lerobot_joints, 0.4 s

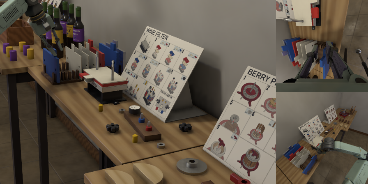R joints 85 84 -57 142 -81 92 119, 575 -46 175, 41 20 -89, -79 -41 -45, 23. Torso joints 591. Base. Camera 876 -1866 655, 3 94 -34, 100 -2 3
{"j1.pos": 85.0, "j2.pos": 83.7, "j3.pos": -56.9, "j4.pos": 141.6, "j5.pos": -81.3, "j6.pos": 92.1, "j7.pos": 119.2, "grip.pos": 19, "t1.pos": 590.8, "forward.pos": 0.0, "left.pos": 0.0, "turn_left.pos": 0.0}

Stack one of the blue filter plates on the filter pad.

{"j1.pos": 64.2, "j2.pos": 104.9, "j3.pos": -62.6, "j4.pos": 127.7, "j5.pos": -61.6, "j6.pos": 100.2, "j7.pos": 132.3, "grip.pos": 19, "t1.pos": 591.7, "forward.pos": 0.0, "left.pos": -0.1, "turn_left.pos": 0.0}
